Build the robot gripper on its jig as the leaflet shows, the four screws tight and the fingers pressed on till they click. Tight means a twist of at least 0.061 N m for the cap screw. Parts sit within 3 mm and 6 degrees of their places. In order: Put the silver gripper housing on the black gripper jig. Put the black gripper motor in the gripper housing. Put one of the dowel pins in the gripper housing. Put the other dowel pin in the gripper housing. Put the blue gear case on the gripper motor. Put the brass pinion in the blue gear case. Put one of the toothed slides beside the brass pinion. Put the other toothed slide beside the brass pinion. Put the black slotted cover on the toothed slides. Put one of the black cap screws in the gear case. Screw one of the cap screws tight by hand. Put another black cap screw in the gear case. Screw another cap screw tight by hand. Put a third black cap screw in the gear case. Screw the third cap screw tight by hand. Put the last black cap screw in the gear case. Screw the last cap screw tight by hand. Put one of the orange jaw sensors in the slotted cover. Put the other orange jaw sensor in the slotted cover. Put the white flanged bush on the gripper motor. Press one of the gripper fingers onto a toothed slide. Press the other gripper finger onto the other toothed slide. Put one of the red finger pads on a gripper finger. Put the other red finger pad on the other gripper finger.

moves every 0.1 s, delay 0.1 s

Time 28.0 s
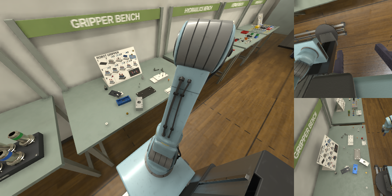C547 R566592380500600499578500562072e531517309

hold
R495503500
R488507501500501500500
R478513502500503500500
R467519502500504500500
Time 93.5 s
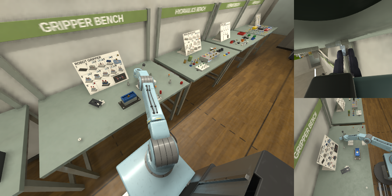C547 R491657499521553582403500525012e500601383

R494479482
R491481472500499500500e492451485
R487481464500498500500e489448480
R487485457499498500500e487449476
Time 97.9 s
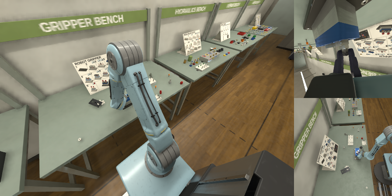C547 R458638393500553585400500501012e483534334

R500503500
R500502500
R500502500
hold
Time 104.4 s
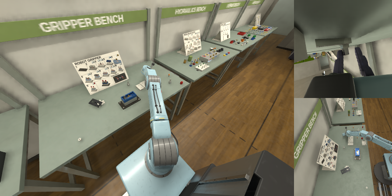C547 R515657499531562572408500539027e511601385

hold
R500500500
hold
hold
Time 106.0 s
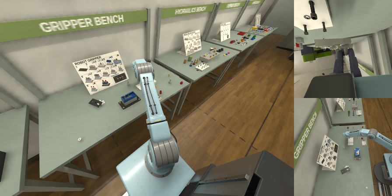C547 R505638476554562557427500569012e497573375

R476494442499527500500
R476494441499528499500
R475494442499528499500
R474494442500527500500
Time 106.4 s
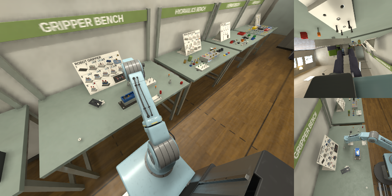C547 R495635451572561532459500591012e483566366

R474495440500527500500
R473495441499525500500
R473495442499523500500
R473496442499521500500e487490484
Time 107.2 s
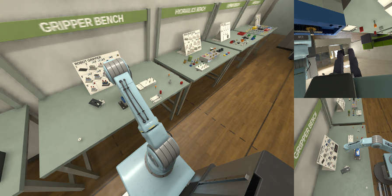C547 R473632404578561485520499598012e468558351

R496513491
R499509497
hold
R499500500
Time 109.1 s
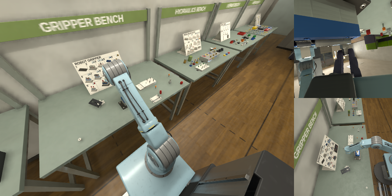C547 R472638400577561482524499597012e466559350

R499501501
R500503501
R500503500
R500503500
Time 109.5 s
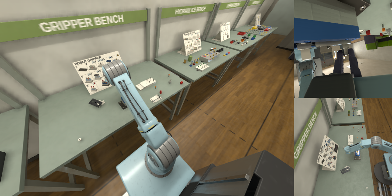C547 R472639400577561482524499597012e466559351

R500503500
R500503500
R500502499
R500502499
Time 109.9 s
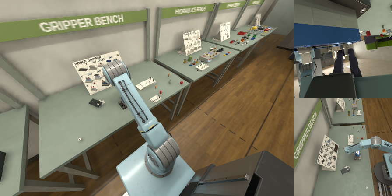C547 R472640400577561482524500597012e466560351

hold
R500502500
hold
hold
R500500500
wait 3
R500500500500500500514
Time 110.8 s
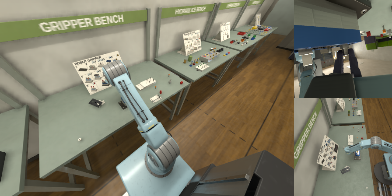C547 R472641400577561482524499597012e466560351

R500500500500500500507
hold
hold
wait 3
R498500499
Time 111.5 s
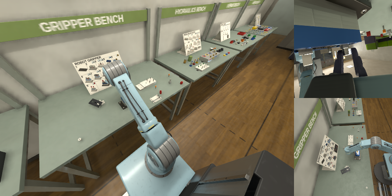C547 R472641400577561482524499597019e466560351

R494496500
R490491502
R490488502500500501500
R491488500500500502540
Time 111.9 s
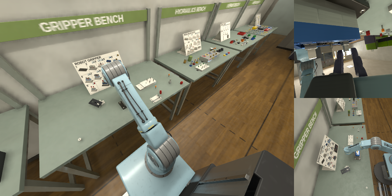C547 R469638400577562482524500597019e465561351

R484492496502500503540
R472497493503501504540
R458502490505501508540
R448505488507502511532
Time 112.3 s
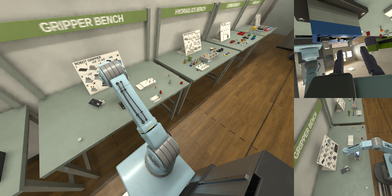C547 R459635398573567483525497597046e463559348

R443506487508503514500
R441507486509503516500
R442507487510503517500
R441507486510503517500
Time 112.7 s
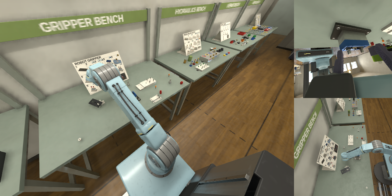C547 R434638392556582491529491595072e458560344

R441508487509503517500
R441509487509504518500
R442513487509504517500
R444518488508503515500
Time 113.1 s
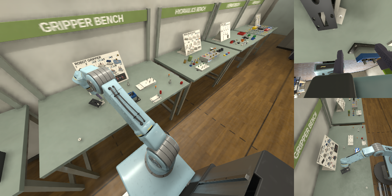C547 R408642386533594501537486592072e453562340

R453526490506502513500
R465531493504502511500
R480528496503502507500
R491522499
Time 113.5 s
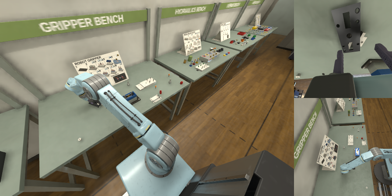C547 R390653382517598507543486589072e446569338

R498512500501500502500
hold
hold
hold
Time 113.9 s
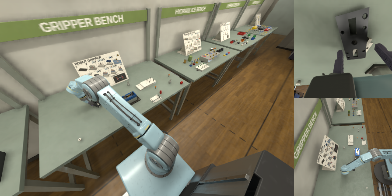C547 R389658382515599509544486589072e444572338

hold
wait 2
R501504501
R501508501
R501510501
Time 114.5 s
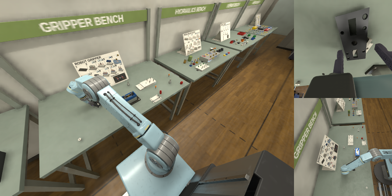C547 R389659382514599509543486589072e445572338

R501509501
R502506501
R502503502
hold
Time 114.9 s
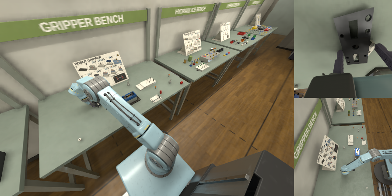C547 R390662382514599509543486589072e444573339

hold
R500500500500500499460
R500500500500500499460
R500501500500500500460
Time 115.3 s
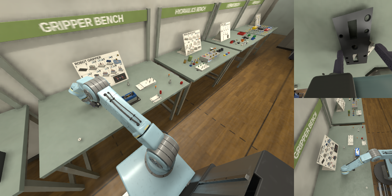C547 R390662383515598509543486589069e444574339

R500500500500500501460
R500500500500500500490
R500500500500500500490
R500500500500500500490
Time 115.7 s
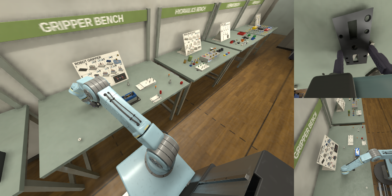C547 R390662383515598509543486589055e444574339

hold
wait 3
R500493500
R500487499
R502486491500500501500
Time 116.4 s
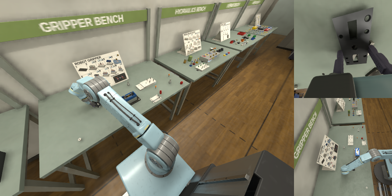C547 R390661383515599508543486589055e444573339

R505489481499500502500
R509493469497500505500
R512497459495500507500e520466493
R513502456495500507500e519470494
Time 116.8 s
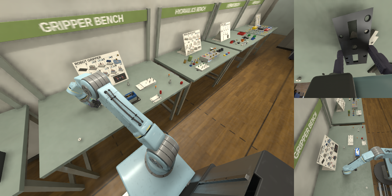C547 R392657375511599506544489589055e448564336

R512506460496500507500
R508510472497500505500
R505511486
R501508494
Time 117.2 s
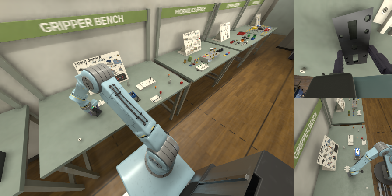C547 R397659358501600500545499590055e454554333

hold
hold
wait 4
R501501500
R501502500
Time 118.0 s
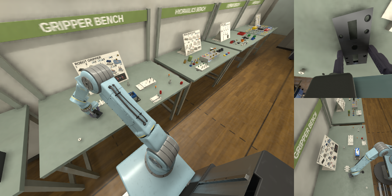C547 R397661357501600500545500590055e454555333

R501503501
R501504501
R500504500499500500500
R500503500
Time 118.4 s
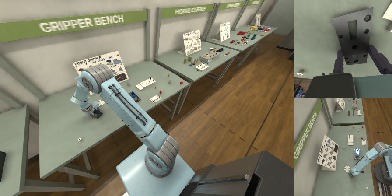C547 R398663357501600500544500590055e453556334

R500502500
hold
R500502500
R500502500
